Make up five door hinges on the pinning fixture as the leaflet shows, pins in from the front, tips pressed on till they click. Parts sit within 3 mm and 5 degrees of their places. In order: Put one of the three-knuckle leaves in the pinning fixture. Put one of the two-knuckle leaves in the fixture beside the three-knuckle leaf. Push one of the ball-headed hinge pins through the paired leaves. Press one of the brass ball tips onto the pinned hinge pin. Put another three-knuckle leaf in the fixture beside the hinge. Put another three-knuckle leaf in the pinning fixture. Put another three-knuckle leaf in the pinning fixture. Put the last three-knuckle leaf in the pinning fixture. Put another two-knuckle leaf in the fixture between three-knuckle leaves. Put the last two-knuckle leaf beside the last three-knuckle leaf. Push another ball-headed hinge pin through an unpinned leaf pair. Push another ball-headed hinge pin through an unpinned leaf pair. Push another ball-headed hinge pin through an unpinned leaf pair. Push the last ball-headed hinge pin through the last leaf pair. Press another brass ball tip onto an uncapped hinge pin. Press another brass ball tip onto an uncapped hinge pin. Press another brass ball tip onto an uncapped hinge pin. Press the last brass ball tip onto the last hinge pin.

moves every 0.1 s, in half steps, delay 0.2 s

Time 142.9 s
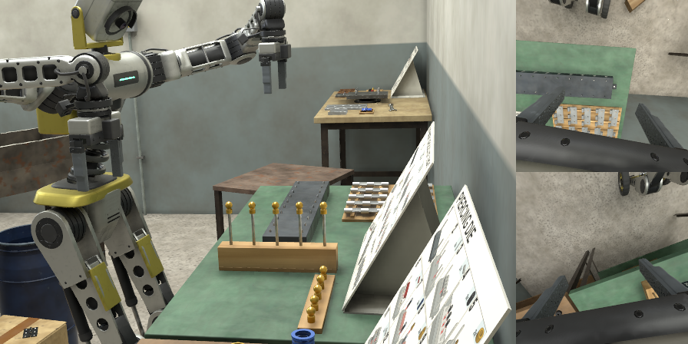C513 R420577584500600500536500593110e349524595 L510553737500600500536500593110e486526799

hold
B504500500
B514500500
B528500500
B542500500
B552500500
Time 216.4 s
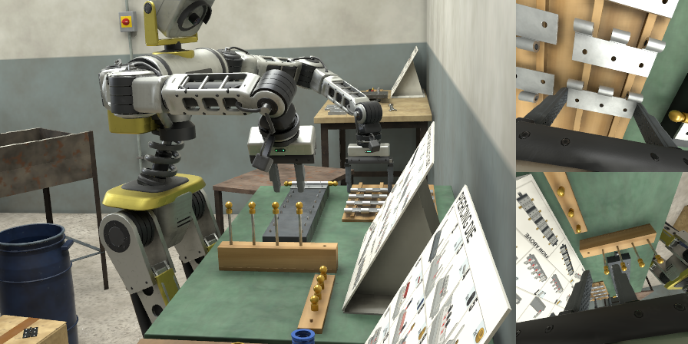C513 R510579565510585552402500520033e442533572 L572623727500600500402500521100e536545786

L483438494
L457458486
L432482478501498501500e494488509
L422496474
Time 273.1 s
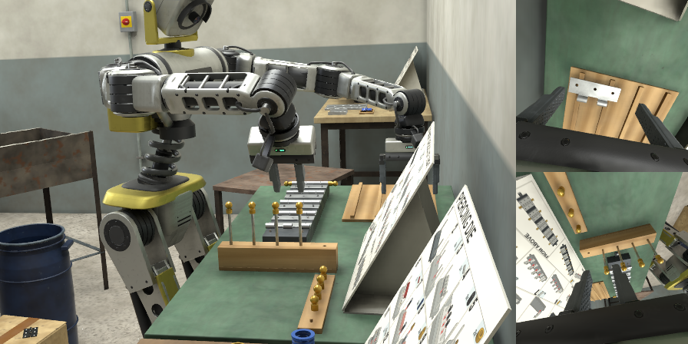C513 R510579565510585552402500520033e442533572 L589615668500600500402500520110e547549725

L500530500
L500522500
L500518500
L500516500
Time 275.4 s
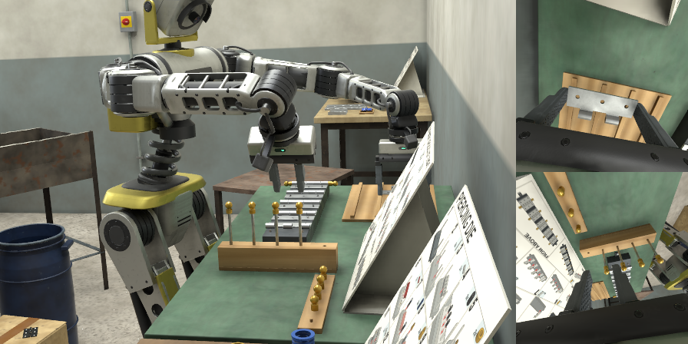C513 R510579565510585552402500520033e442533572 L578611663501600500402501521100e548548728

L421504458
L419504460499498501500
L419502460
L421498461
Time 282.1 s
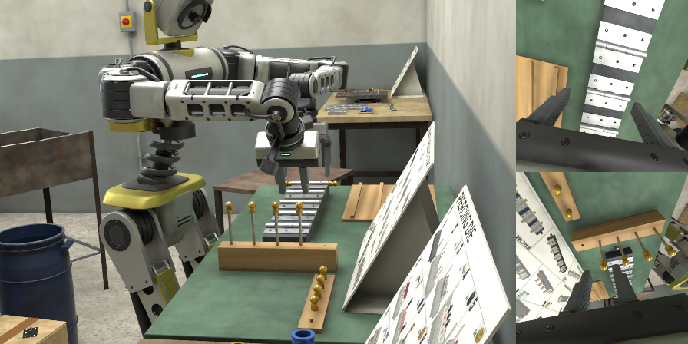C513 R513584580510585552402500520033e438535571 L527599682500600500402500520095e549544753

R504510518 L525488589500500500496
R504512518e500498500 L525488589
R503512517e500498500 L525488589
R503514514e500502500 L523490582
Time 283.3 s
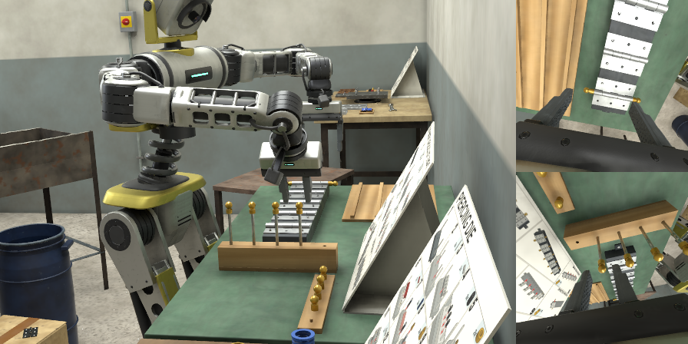C513 R515590587510585552402500520033e438536572 L539593722500600500402500520088e530538794

R501514510500500500503
R504530518501500499496
R506534523
R504530521
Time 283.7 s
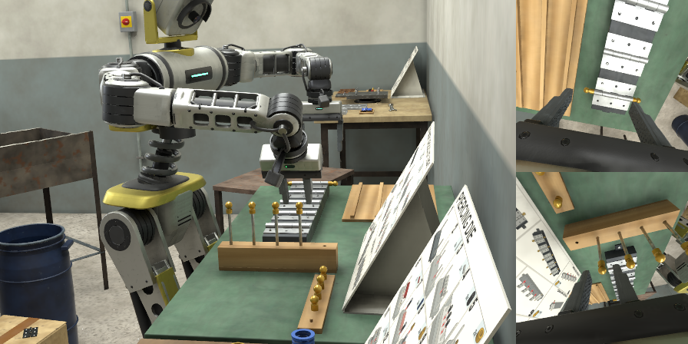C513 R515593589511585552402500520029e439538572 L539593722500600500402500520088e530538794

R503518514
hold
R500500500
hold
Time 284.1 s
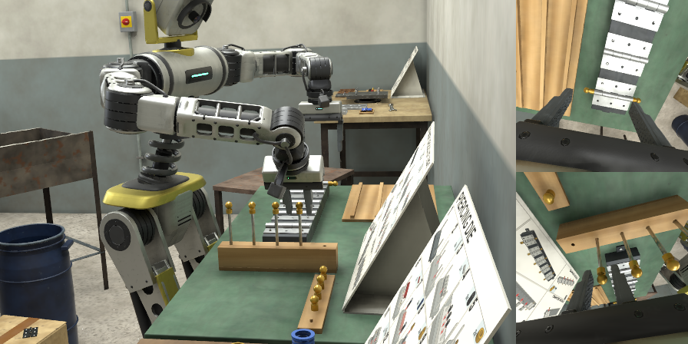C513 R516597592511585552402500520029e439540572 L539593722500600500402500520088e530538793

hold
R499500496500500500493
R499500493500500500471
hold
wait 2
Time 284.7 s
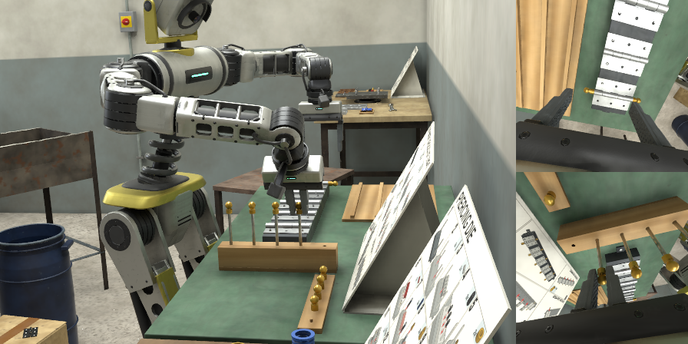C513 R516597591511584552402500520013e439540572 L539593722500600500402500520088e530538793

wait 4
R500492500
R500480500
R500468500
R499462499
R497458497e497478497
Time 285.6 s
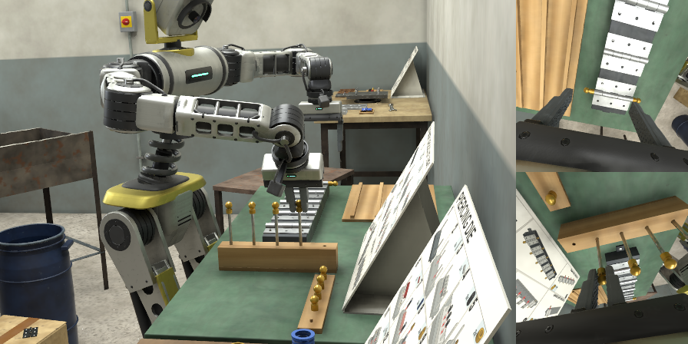C513 R516595592511585552402500520013e439538572 L539593722500600500402500520088e530538793

R497452497
R499442499
R501434501
R503430506
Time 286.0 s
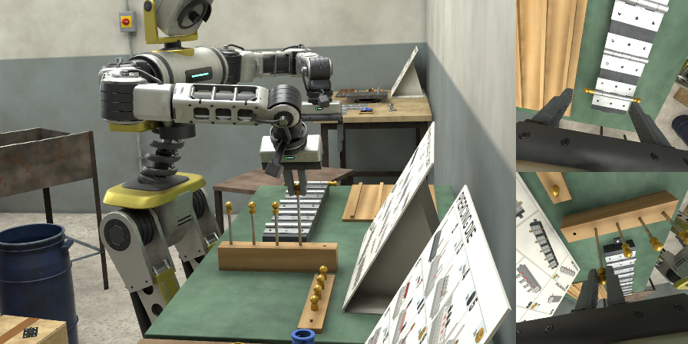C513 R515583591511585552402500520013e438534571 L539593722500600500402500520088e530538793

R504426510
R503430514e507468504
R503436514
R503450511
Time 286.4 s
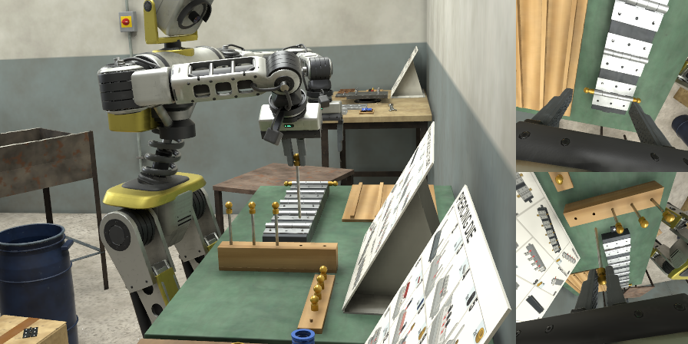C513 R516567593511585552402501520013e439528572 L539593722500600500402500520088e530538793

R503468508
R501486504
hold
hold
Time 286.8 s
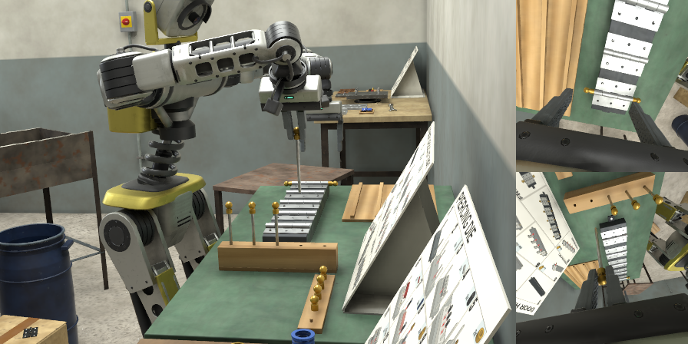C513 R516559595511585552402500520013e440525573 L539593722500600500402500520088e530538793

hold
B497500503
B488500512
B476500524
L496498504 B464499536
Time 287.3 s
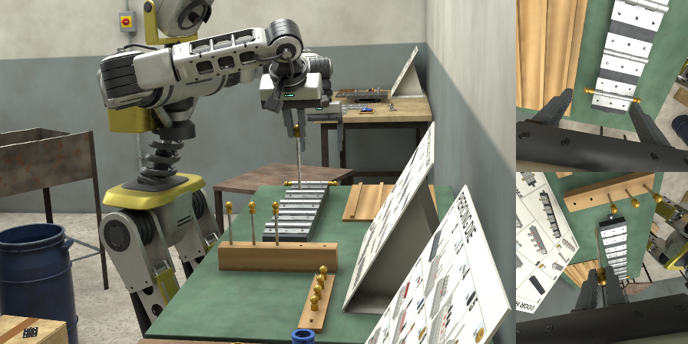C513 R517560596510584553402500519013e440525574 L538593723499600500402500519088e527538796

R499496504 B453498546
B445497553
B440497559
B438496562
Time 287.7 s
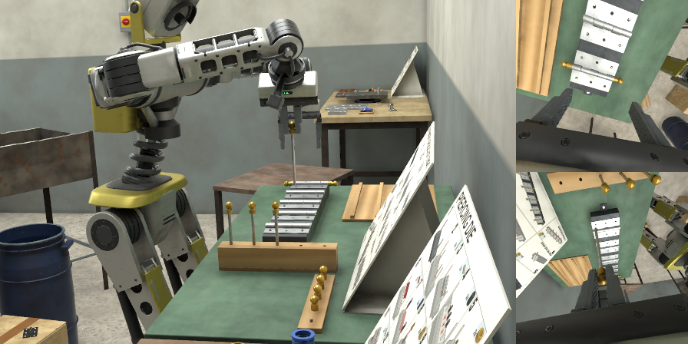C513 R513559613504584553400500507013e439525583 L519593742499600500400499507088e495538815

L499500501 B438496562
B441497559
B446497554
B454498546
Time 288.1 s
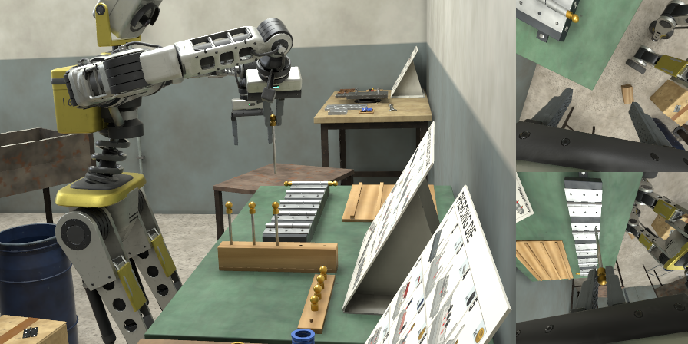C513 R502559640494585553401500488013e436525596 L483593767500600500401500488088e447538835

L503500497 B464499536
B476499525
B488499513
R501502496 L504500499
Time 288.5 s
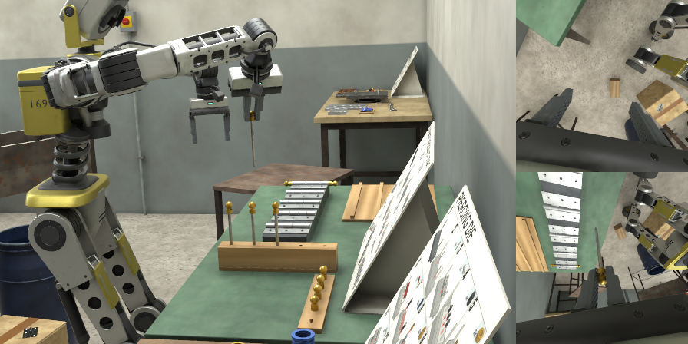C513 R492559656487585552403501475013e433525603 L457593781500600500403500476088e416538842

hold
hold
hold
hold
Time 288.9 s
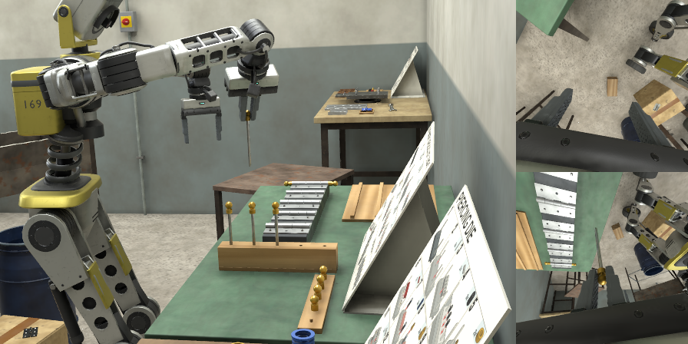C513 R491559657486584552403500474013e432525603 L455593781500600500403500474088e415538842

hold
hold
R499508507496496496500
R499516513490492490500
R497522520486490483500
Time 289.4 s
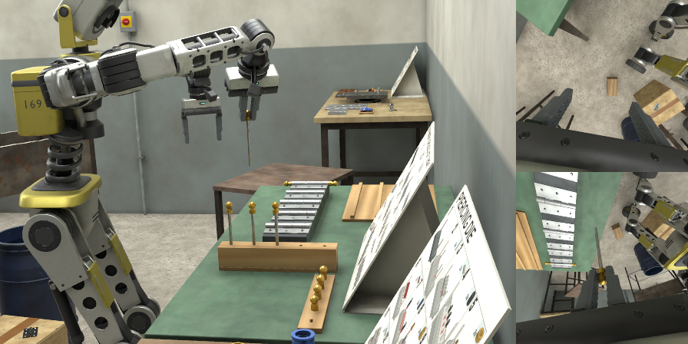C513 R491560658487585551404501473013e432525603 L455593781500600500403500474088e415538842

R496526524483488480500
R495530525480486480500
R495530528480484480500
R496530530481484479500
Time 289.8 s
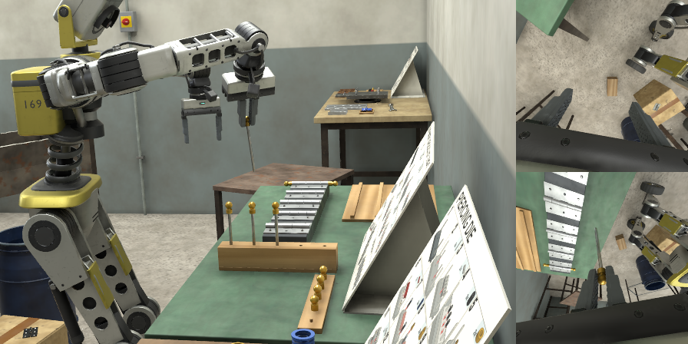C513 R490566663495592538407510463013e433525604 L455593781500600500403500474088e415538842

R496528530481484479500
R496528527481486479500
R497528528480486478500
R499528530480484478500e514488517
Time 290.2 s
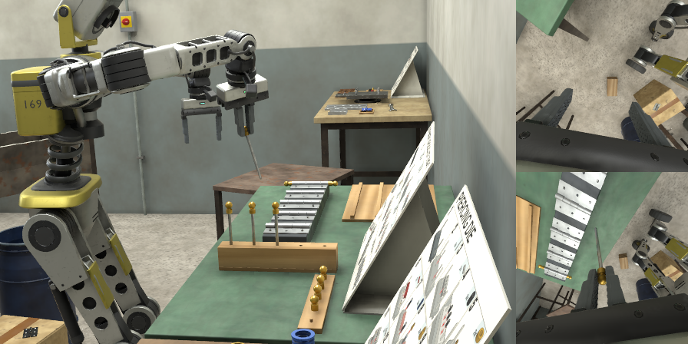C513 R489572669506597524415518451013e435524606 L455593781500600500403500474088e415538842

R499526530480484480500
R500526528480486480500
R499526530480486478500
R496526530480484478500
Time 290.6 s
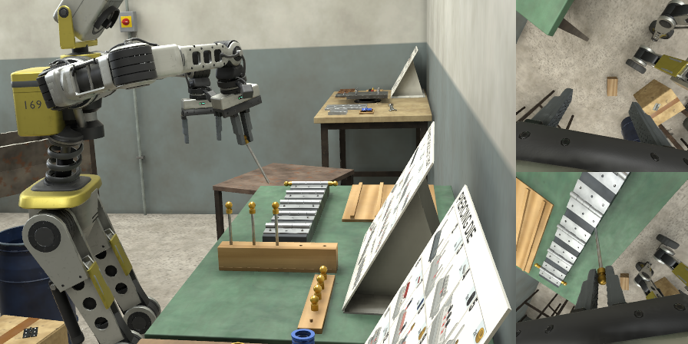C513 R489578676520597510425522438013e439522610 L455593781500600500403500474088e415539842

R496526530481484479500
R496526530480486480500
R495526528479486479500
R495526528480484478500
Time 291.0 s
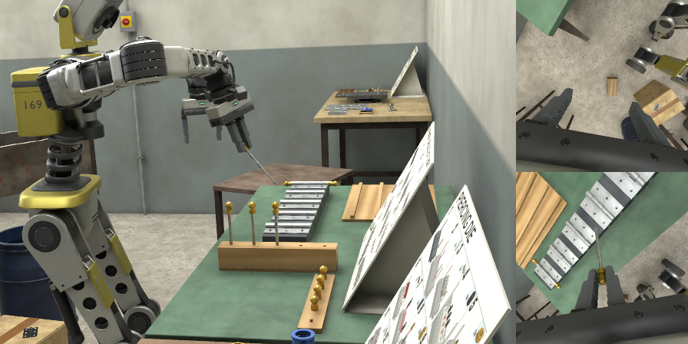C513 R489584682534594500435524428013e444522616 L455593781500600500403500474088e415539842

R496526530481484479500
R497524531481484479500
R497522531479484479500
R496522530479486479500
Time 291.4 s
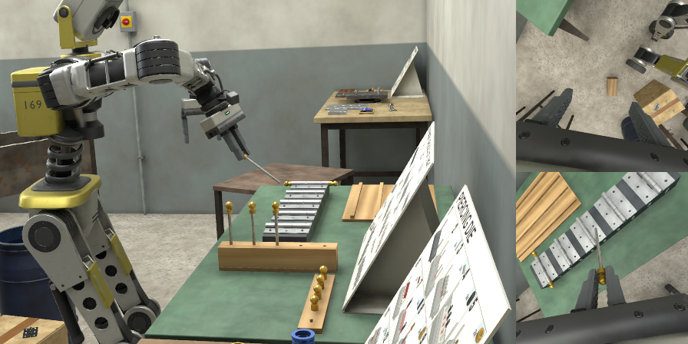C513 R488589688549587491448521417013e450523626 L455593781500600500403500474088e415539842

R495524531480486478500
R496524533481484479500
R496524533480484480500
R496526535479486479500
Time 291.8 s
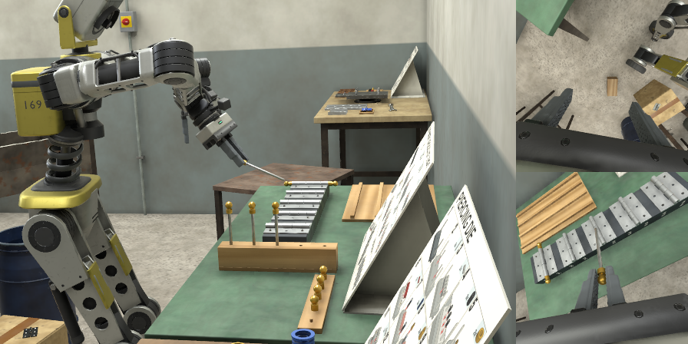C513 R487595695564575485461515409013e456525639 L455593781500600500403500474088e415539842

R495532540481486479500e516522581
R493550544484488482500
R493566547489490486500
R493568547490492490500
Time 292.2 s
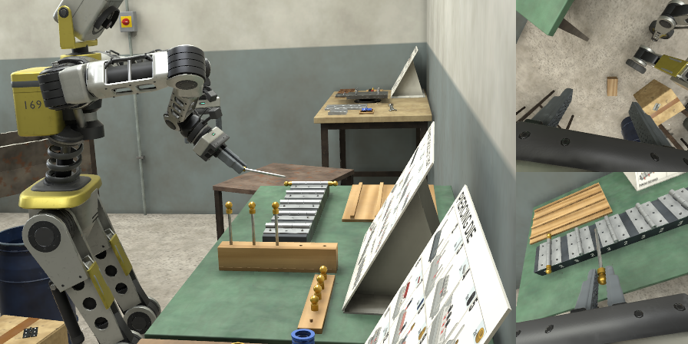C513 R486601704577562483473506404013e460531656 L455593781500600500403500474088e415539842

R495560540493494493500
R493548530494494494500
R496534521496496496500
R497516511
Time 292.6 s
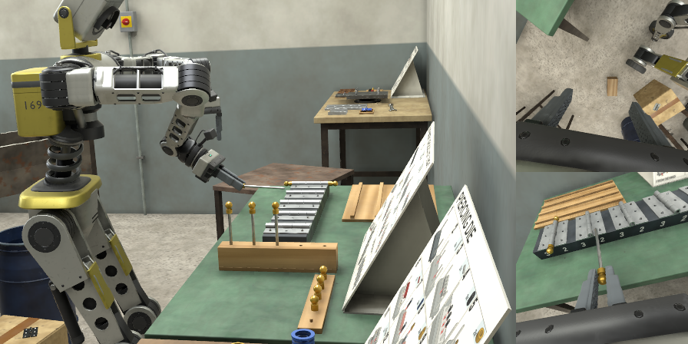C513 R485616713582555483479501402013e459543669 L455593781500600500403500474088e415539842

hold
hold
hold
hold
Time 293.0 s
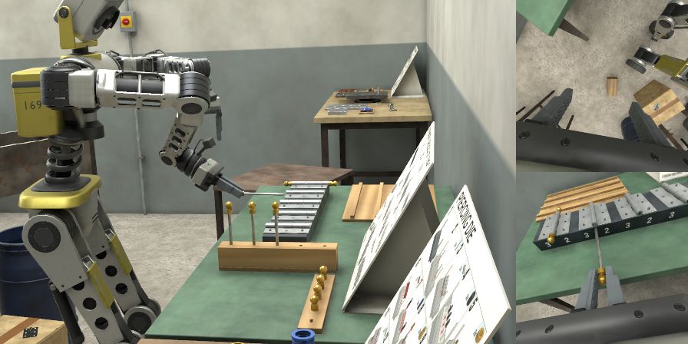C513 R484619715583553483480500402013e459545671 L455593781500600500403500474088e415539842

hold
R501498501499500496500
R501498501499498493500
hold
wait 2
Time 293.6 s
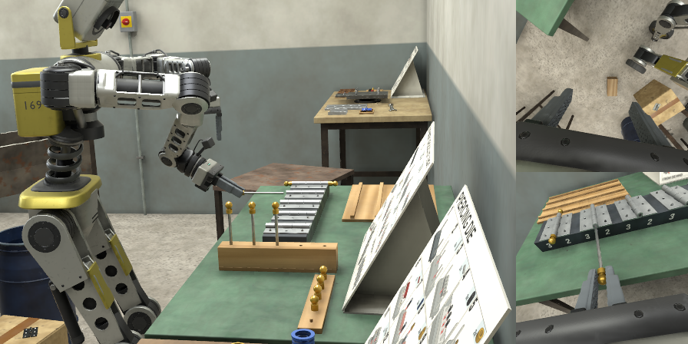C513 R484618715585551483481500402013e459545672 L455593781500600500403500474088e415539842

R501500499500502500500
R504498499
R507498499
R508498497
R510500499
